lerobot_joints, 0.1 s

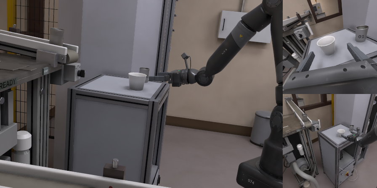R joints 116 19 29 132 144 49 10, 160 -593 1033, 50 -85 -16, -86 -51 1, 110. Camera 1055 442 1288, -60 -76 -24, -80 60 10
{"j1.pos": 115.9, "j2.pos": 19.0, "j3.pos": 28.7, "j4.pos": 131.6, "j5.pos": 143.9, "j6.pos": 49.1, "j7.pos": 9.9, "grip.pos": 100}

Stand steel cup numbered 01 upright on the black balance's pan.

{"j1.pos": 120.0, "j2.pos": 20.0, "j3.pos": 29.4, "j4.pos": 128.3, "j5.pos": 137.6, "j6.pos": 46.4, "j7.pos": 14.2, "grip.pos": 100}
